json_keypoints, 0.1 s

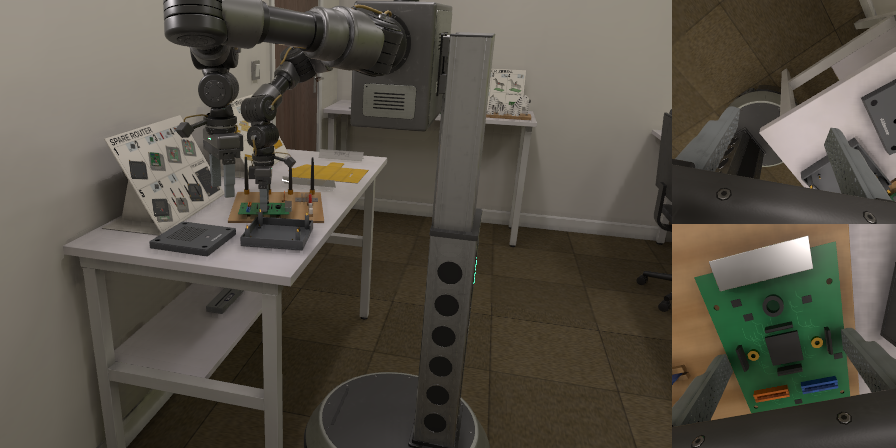R 480 -137 43, 0 0 -100, -34 94 0, 102. L 371 349 238, 1 0 -100, 70 -71 0, 80. Base. Camera -197 1456 596, 25 -91 -34, -96 -28 2
{"right": {"points": [480.0, -137.4, 163.4, 500.3, -194.7, 43.2, 458.9, -79.9, 43.5]}, "left": {"points": [370.2, 348.9, 357.7, 406.1, 313.8, 237.8, 335.8, 384.7, 237.6]}, "base": [0.0, 0.0, 0.000]}

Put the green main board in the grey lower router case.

{"right": {"points": [479.5, -137.7, 157.8, 500.1, -194.6, 37.6, 458.7, -79.9, 38.1]}, "left": {"points": [369.7, 349.0, 357.8, 405.6, 313.8, 237.9, 335.3, 384.8, 237.7]}}
